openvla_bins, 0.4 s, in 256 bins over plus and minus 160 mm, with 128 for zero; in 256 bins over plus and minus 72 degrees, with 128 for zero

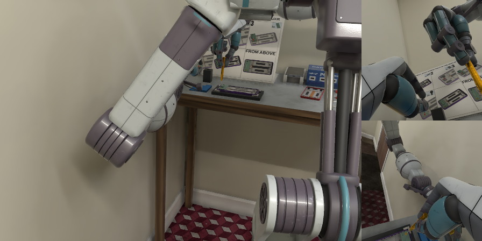R 157 -218 1416, -11 95 30, -88 4 -47, 0, tips 21 46 153, 25 69 155, 9 56 79. L 73 -219 1519, 43 5 90, 1 100 -6, 0, tips 22 -45 154, 25 -71 155, 9 -55 93. Base. Camera 1254, 3 -93 -37

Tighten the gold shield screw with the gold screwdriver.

128 128 127 130 71 105 0 128 128 128 128 128 128 128 128 128 128 128 128 128 128 128 1 128 128 128 128 128 128 128 128 128 128 128 128
